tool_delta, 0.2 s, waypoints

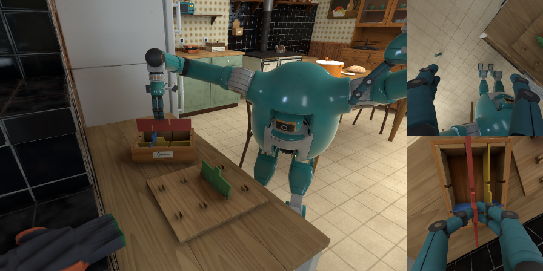R -183 349 889, 2 99 -12, 3 -12 -99, 0, tips 0 -9 144, 12 7 146, -12 8 145. L 429 162 495, 0 100 0, -91 0 42, 126, tips 0 75 145, 12 -74 147, -12 -74 147. Camera 512, 0 44 90, 100 0 0

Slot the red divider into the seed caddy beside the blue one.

R502497511500500500500t500522487i500481490m500482491 L500500500
